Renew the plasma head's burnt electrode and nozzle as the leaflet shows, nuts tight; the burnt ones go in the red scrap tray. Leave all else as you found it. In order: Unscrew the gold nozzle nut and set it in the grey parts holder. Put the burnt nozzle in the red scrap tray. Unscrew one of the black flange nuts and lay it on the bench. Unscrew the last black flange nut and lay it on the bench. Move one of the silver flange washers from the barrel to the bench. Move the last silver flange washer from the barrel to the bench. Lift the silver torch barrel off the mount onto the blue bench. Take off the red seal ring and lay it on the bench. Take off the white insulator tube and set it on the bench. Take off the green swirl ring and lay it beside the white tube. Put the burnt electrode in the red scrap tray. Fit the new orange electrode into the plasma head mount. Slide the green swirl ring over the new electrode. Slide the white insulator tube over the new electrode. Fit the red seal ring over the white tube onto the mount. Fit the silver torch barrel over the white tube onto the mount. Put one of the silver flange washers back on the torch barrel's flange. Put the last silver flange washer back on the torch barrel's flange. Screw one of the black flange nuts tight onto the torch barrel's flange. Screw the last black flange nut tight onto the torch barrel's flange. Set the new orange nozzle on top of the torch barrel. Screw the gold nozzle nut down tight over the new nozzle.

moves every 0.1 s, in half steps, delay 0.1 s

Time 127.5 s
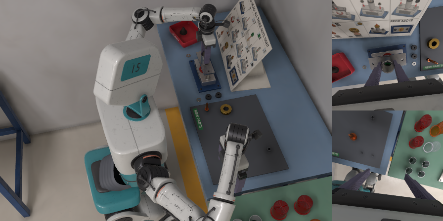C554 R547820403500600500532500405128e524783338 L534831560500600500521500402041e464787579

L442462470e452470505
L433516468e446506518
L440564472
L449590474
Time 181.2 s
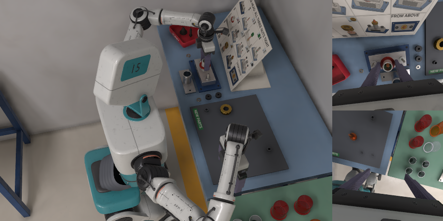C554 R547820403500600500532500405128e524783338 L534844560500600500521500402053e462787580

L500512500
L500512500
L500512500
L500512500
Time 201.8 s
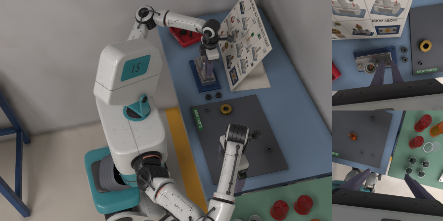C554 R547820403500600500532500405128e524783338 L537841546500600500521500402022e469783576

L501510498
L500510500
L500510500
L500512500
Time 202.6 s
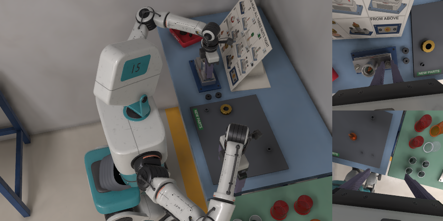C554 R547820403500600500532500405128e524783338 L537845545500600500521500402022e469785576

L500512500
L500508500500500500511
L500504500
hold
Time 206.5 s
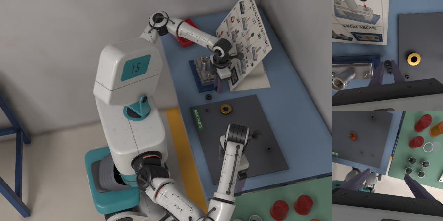C554 R547820403500600500532500405128e524783338 L547850530500600500535500406027e482783568

L477430569502448501500
L475436572500448503500
L472446578502450501500
L471456582500450500500
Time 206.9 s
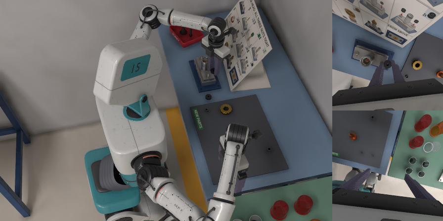C554 R547820403500600500532500405128e524783338 L542835544500600500569500427027e473778572

L469472588500450500500
L466492591502450501500
L469518586502450501500
L476540573502452501500e465518518
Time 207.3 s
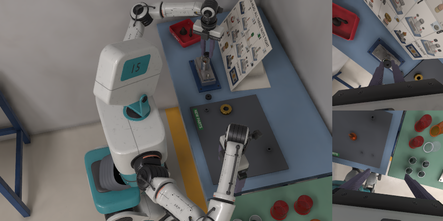C554 R547820403500600500532500405128e524783338 L536828561500600499589499454027e463778576

L484552549502460501500
L491550524502470501500
L498534509500484500500
L500518503
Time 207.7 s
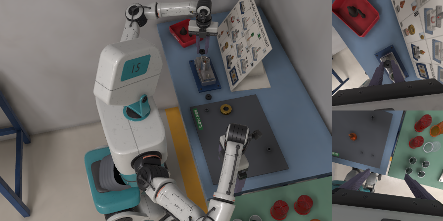C554 R547820403500600500532500405128e524783338 L531837574500600500599500486027e457783580

hold
hold
hold
L500502500
L500504500
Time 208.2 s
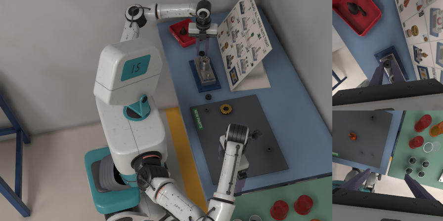C554 R547820403500600500532500405128e524783338 L531841575500600500600500490027e457784580

L500508500
L500510500
L500512500
L500512500
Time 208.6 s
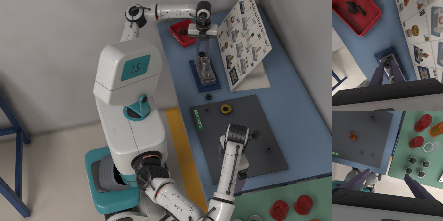C554 R547820403500600500532500405128e524783338 L531842575500600500600500490027e457784580

L498512499
L498512499
L500510500
L500508500
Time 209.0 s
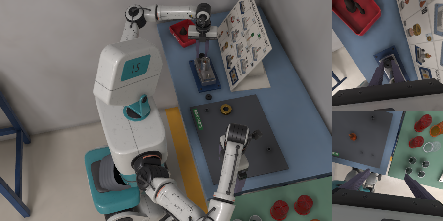C554 R547820403500600500532500405128e524783338 L531844575500600500600500490027e456785581

L500504500
L500504500500500500500
hold
hold
L500504500500528500500
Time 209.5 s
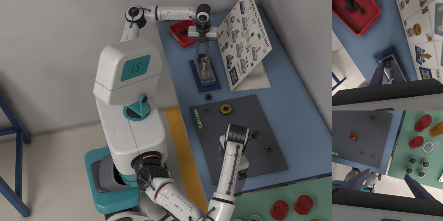C554 R547820403500600500532500405128e524783338 L531845575500600500600500490027e456786581

L500504500500574500500
L500504500500602500500e499504502
L500504500500610500500
L500504500500612500500
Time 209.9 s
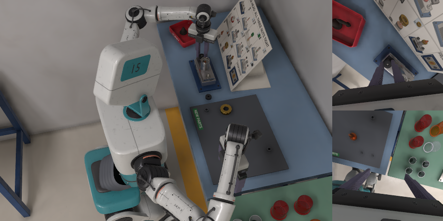C554 R547820403500600500532500405128e524783338 L531845575500600500590500456027e456786581

L500504500500612500500
L500504500500610500500e499504502
L500504500500610500500
L500504500500612500500
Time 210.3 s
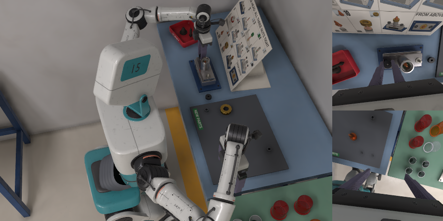C554 R547820403500600500532500405128e524783338 L531845575500600500518500402027e457788582

L500504500500612500500
L500504500500610500500
L500504500500610500500e500500500
L500504500500612500500
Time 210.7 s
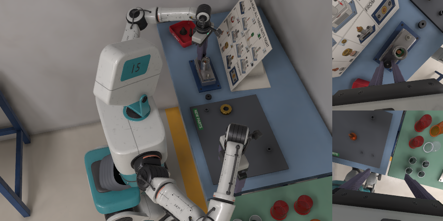C554 R547820403500600500532500405128e524783338 L531845575500600500439500421027e457790582

L500504500500612500500
L500504500500612500500
L500504500500612500500
L500504500500610500500e499504502
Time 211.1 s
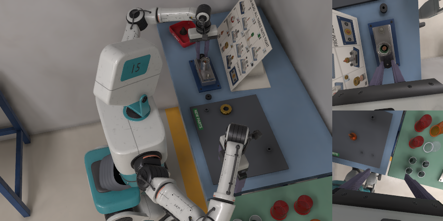C554 R547820403500600500532500405128e524783338 L531845575500600500400500492027e457790582

L500504500500610500500
L500504500500612500500
L500504500500612500500
L500504500500594500500e500500500
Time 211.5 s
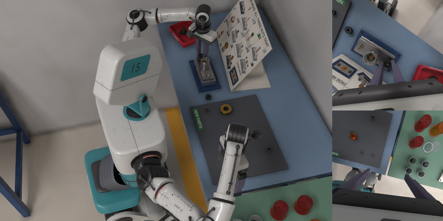C554 R547820403500600500532500405128e524783338 L531845575500600500420500560027e457792583

L500504500500566500510
L500504500500538500509
hold
hold
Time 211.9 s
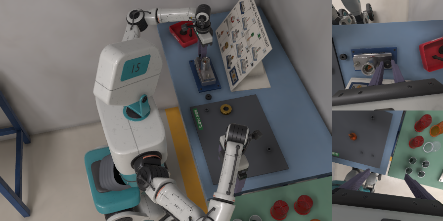C554 R547820403500600500532500405128e524783338 L531845575500600500471500596027e457792583

L500500500500500500500
hold
hold
L502500501500494500500
L502500501500454500500
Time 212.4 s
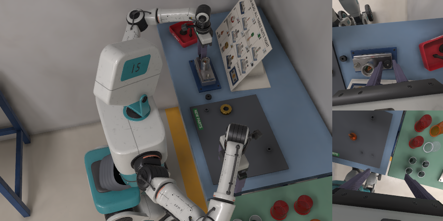C554 R547820403500600500532500405128e524783338 L531846575500600500472500596036e457792583

L500500500500412500500
L500500500500394500500
L500500500500390500500e498492499
L500500500500390500500
